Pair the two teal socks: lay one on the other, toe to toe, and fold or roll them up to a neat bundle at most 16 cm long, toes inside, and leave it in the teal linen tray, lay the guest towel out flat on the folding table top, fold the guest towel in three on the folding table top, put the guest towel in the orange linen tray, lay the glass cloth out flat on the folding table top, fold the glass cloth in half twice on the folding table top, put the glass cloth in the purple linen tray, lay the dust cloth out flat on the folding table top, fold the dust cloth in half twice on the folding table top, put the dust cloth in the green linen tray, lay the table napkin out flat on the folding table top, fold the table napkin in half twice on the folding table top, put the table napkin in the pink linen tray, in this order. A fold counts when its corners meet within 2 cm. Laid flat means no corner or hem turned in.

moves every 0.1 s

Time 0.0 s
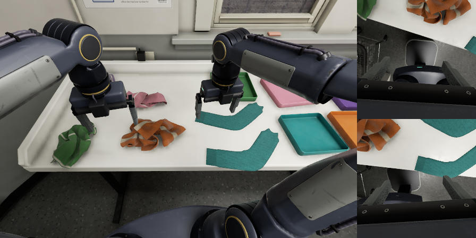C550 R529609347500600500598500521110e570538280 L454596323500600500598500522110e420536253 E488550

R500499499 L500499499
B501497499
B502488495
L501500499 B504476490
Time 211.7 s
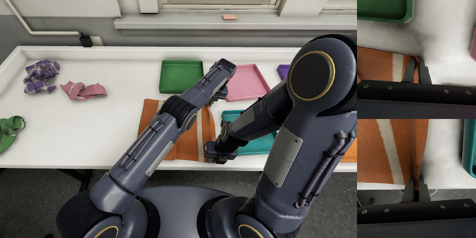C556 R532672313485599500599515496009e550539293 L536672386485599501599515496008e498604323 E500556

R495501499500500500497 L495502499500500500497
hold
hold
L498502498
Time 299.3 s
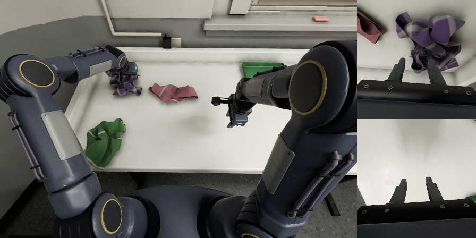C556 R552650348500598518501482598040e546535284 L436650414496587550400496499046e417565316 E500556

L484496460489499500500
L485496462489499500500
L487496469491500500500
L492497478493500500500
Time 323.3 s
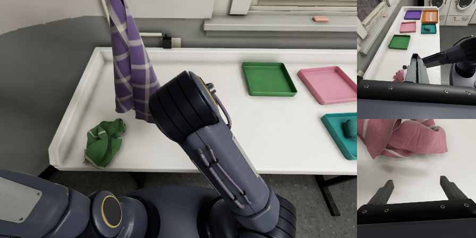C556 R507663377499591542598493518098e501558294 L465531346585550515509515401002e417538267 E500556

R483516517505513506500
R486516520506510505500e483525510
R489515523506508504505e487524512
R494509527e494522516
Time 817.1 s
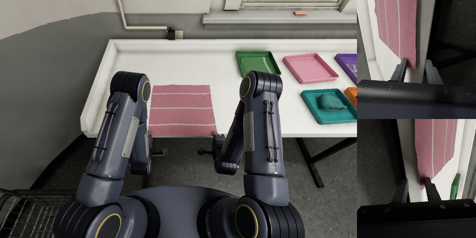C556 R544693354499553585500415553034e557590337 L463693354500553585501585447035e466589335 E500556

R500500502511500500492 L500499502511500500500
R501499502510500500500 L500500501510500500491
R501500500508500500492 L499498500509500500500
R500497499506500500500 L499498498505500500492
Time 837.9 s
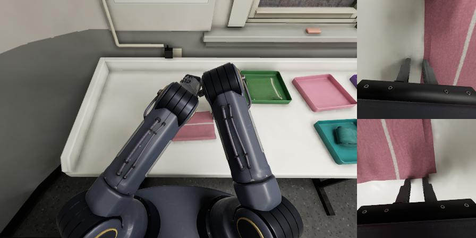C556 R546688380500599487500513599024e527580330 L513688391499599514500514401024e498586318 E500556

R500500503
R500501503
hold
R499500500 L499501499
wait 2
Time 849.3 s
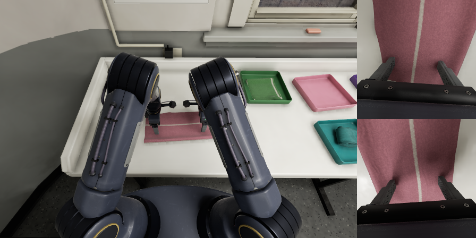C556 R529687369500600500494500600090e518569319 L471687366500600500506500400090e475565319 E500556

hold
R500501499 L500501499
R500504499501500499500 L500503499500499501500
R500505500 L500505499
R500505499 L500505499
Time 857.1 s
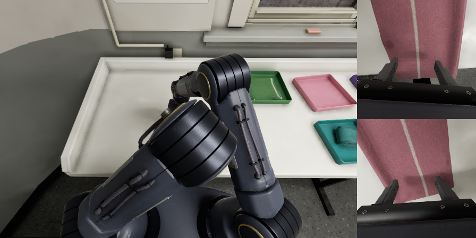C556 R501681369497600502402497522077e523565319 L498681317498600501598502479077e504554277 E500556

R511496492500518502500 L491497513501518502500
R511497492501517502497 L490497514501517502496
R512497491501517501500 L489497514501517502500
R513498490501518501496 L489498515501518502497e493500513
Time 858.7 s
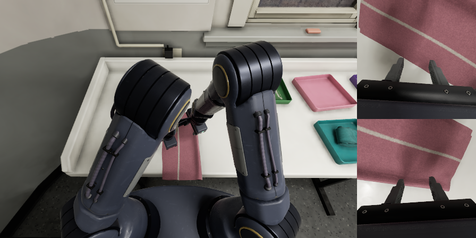C556 R515679357490597523461475589052e528552308 L486679340496597523539523411053e489551293 E500556

R504499490507516503500 L495499513507517501500e485499513
R504499490506516503495 L496500513507516502500e484500514
R503499491506515503500 L497499514507516502500e483500515
R503500491506515503500 L498499514507516501496
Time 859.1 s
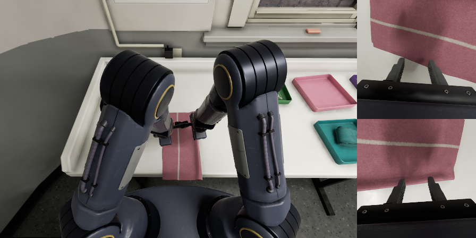C556 R517679353493593535487464592047e528550306 L484679347501594534513534407050e483551299 E500556

R502500493505512503500 L497499511506513501500
R502500494503508502500 L498499507504508501500
L500499503502504500500
R500499498500502500503
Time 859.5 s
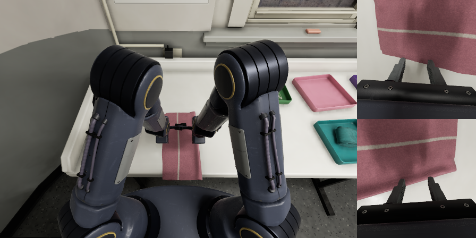C556 R518679351495591540500459591047e528550306 L484679351505592540500540408046e479551302 E500556

hold
R500499499500500500500
hold
R500500500500500500496
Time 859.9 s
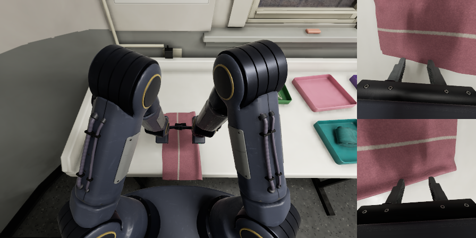C556 R518679350495591540500460592050e528550306 L484679351505592540500540408046e478551303 E500556

hold
hold
R500499499501500500506
hold
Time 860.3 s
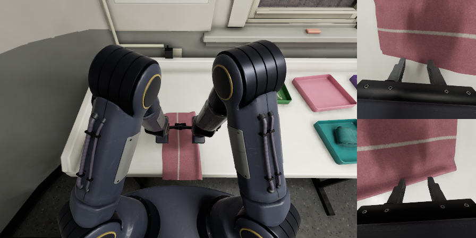C556 R518679351495591540501460592046e527550306 L484679351505592540500540408046e478551303 E500556

hold
hold
B493500500
B480499500
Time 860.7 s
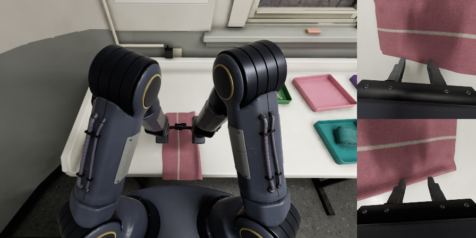C556 R518679350495591541501459591046e527550305 L484679350505592539500539408046e478551302 E500556

B466499500
B455499500
B445499500
B439498499
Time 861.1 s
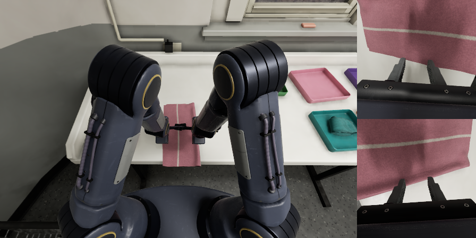C556 R518679350495591541501459591046e528550302 L484679350505592540500540408046e478551299 E500556

B436498499
L500500500 B436498500
B441498500
B450499500
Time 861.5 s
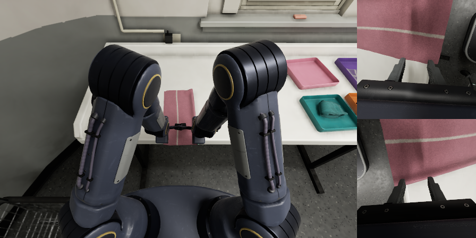C556 R518679351495591541501459591046e527550304 L483679351505592540500540408046e478551301 E500556

B460499500
B474499500
B487499500
hold
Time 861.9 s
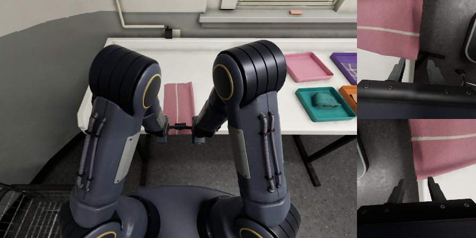C556 R518679351495591541501459591046e527550307 L483679352505592540500540408046e478551304 E500556

hold
hold
hold
hold
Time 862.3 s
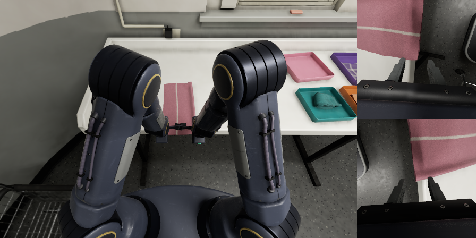C556 R518679351495591541501459591046e527550306 L484679351505592540500540408046e478551302 E500556

hold
hold
R500500499503500500500 L500500499503500500500
R500501499507500500500 L499501499507500500500
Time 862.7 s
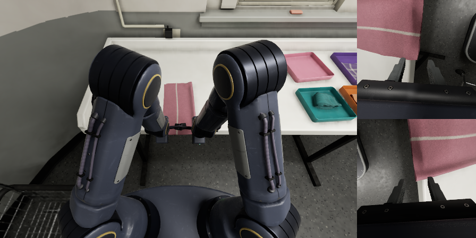C556 R518679351495591542501458591046e528550306 L484679351505591541500541409046e479551303 E500556

R501502499511500500500 L499504499512500500500
R500504500514500500500 L499506500515500500500
R500505500515500500500 L500507499515500500500
R500506500515500500500 L500506500515500500503
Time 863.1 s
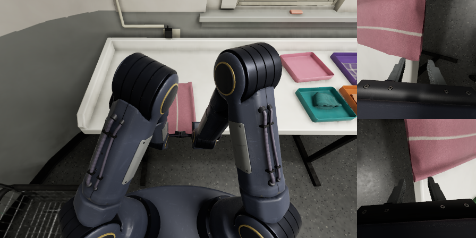C556 R518681351495582558501442582046e529555313 L483681351505582557501557418046e487557304 E500556

R500506499515500500500 L499507500515500500500
R500506499514499500500 L499507499515500500500e524529509
R499503499510499500500 L500504499510500500495e506518513
Le486505517
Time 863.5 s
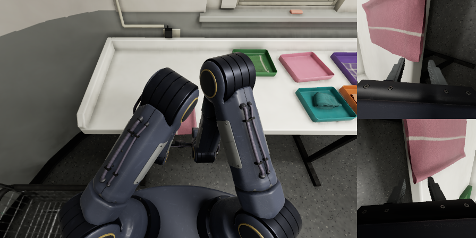C556 R518683351495570571500428570046e523565319 L483684351505570571500571430049e494566308 E500556

Le474497519
L499500499500501500505e472498518
R500502500504500500500 L500502500504501500500e486509517
R500504501510500500500e488524513 L499505500510500500500e506524515
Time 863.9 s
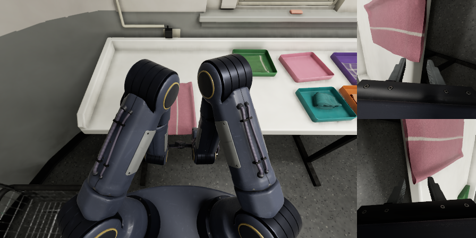C556 R518683351495568573500426568046e523567320 L483684351505568573500573432044e486567315 E500556

R500504500510500500500 L500505500510500500500e506525515
Le488515517
Le473505518
Le469504518
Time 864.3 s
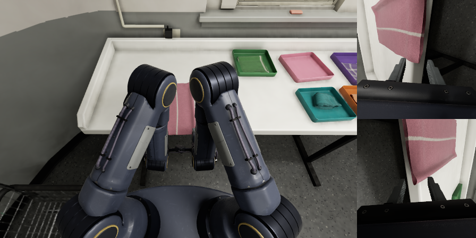C556 R518685351495561579500421561046e519573323 L483686351505561579500579439044e483574321 E500556

R500501500501500500500 L499500499502500500500e476508515
R500503501507500500500 L500503501507500500500e499520511
R501505501511500500500 L500506501511500500500e514531509
R501504499508500500500 L501504500508500499500e505524510
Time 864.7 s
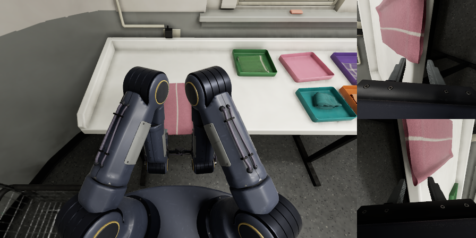C556 R518686352495554584500416555046e516579325 L483687352505555584500584445044e480581326 E500556

Le488513511
R499499499501500500505 L499499499501500500503e480507511
R499502500505500500500 L500502500505500500500e490517510
R500506502511500500500 L500505502511500500500e506531509
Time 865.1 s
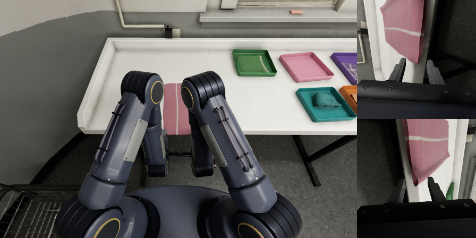C556 R518687352495550586500413550046e514584326 L483688352505550586501586450044e475586331 E500556

R501507502512500500500 L500507502512501500500e510536508
R501505501510500500496 L500505501510501500503e505530507
R500502500506500500500 L500503500506500500503e500518505
R500501499 L500501499503500500495
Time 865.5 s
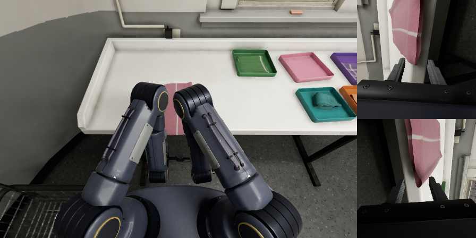C556 R518690353495538592500407538051e509596328 L483691353505538592500592462047e478599333 E500556

R500499499501500500507
R500499499500500500500 L500499499500500500500
hold
hold
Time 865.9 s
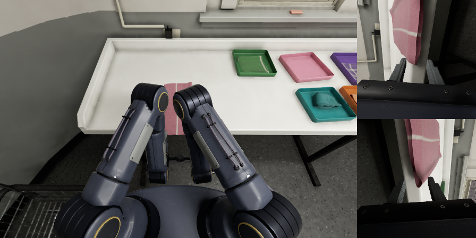C556 R518689353495537593500407538049e509596328 L483690353505537593500593462042e478599334 E500556

hold
hold
R500500501 L500500501
R500500502 L500500503500500500503
R501500505500500500503 L500500505
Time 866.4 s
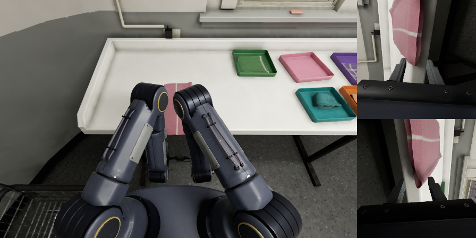C556 R518690354495537593500407538048e509596328 L483691354505538592500593462042e478599334 E500556

R501500506500500500497 L500500507500500500497
R500500507 L500500507
R500499508500500500493 L500500508
R500498509 L500500508
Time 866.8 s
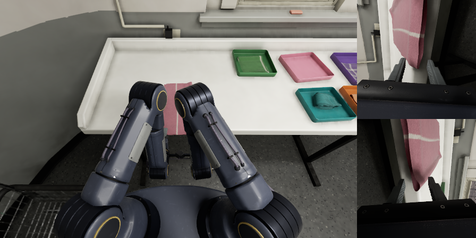C556 R518690357495538593500407538048e510595328 L483691357505538593500593462039e477598334 E500556

R500498508500500500492 L500500508500500500492
R500498506 L499500506500500500492
R500499503500500500492 L500499504
R500499500 L500496500500500500492
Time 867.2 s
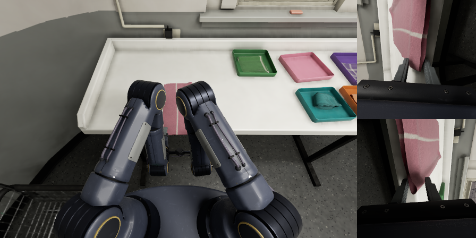C556 R518689359495538592500407538035e511593328 L483691360505538592500593462031e476597334 E500556

R500499497500500500492 L500493497
R500498496 L500493497500500500492
R500497497500500500492 L501495498
L501497499500500500494
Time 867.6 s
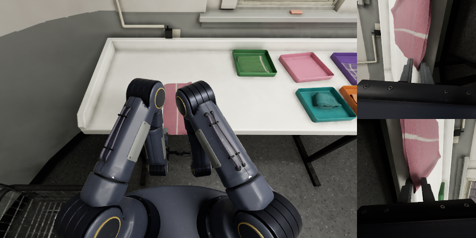C556 R518689359495538592500407538019e511593328 L483689359505538592500593462015e476594333 E500556

R500499499500500500492
L500499499500500500497
R500499499501500500496
L500500499500500500497
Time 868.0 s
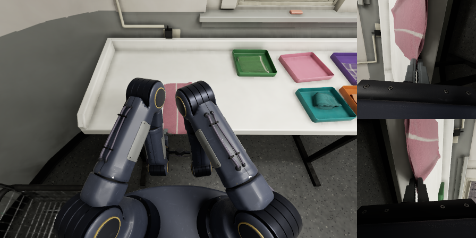C556 R518689359495537593500407537004e510593328 L483688359505538592500593462002e476594333 E500556

R500500499500500500497 L500500499
hold
hold
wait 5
R500496499497500500500 L499497499496500500500
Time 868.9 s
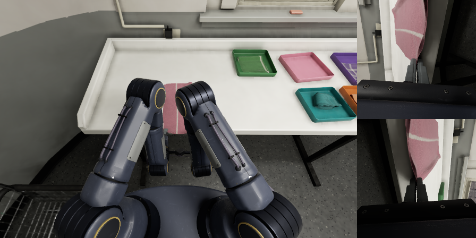C556 R518689359495537593500407537002e510593328 L483688359505537593500593463002e476594333 E500556

R500491499494500500500 L499493500493500500500
R500487501490500500500 L500489501490500500500
R500486503488500500500 L500487502487501500500e477459490
R501486505486499501500 L500486504486501500500e472456487
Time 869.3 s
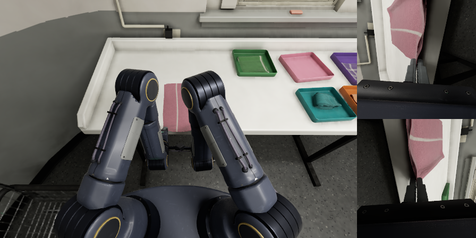C556 R518685359495548587500413549002e515580325 L483685360506549587500587451002e470582330 E500556

R500487506486499501500 L499487506486501499500e472458484
R501488507486499501500 L500488507486501499500e476462482
R499488508486499501500 L500488508486501499500
R500488509486499501500 L500488509486501499500
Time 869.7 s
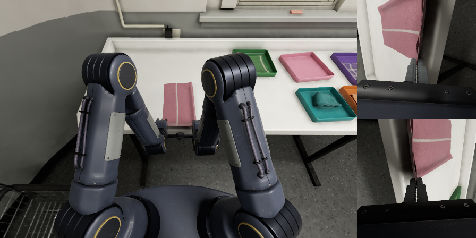C556 R518679363493565576501424565002e526563319 L483679363508565575500576435002e460565323 E500556

R500488509486499501500 L500488509486501500500
R500487509486499501500 L500488509486501500500
R500487510486500501500 L499487510486500500500
R500487510486500500500 L499487510485500499500
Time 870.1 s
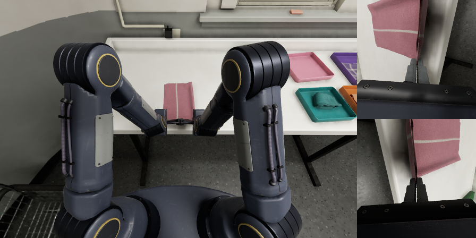C556 R518674367491578562501438579002e533553311 L482675368509579561500561421002e457555314 E500556

R500487510486500500500 L500487510485500499500
R500487510486500500500 L500488510486500499500
R500486511486500501500 L502486512487500500500
R500487512486500501500 L502486512487501500500
